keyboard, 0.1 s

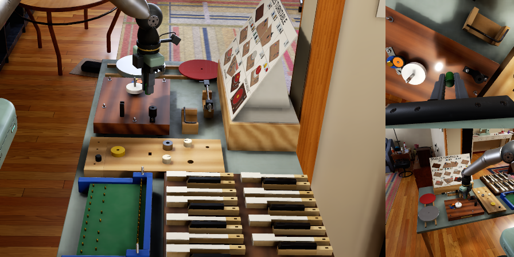R -97 806 1577, -1 100 -1, 54 0 -84, 17. Base. Camera 1673, 2 51 86, 100 -5 0

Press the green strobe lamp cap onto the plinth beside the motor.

> d6 r1 w24 x17
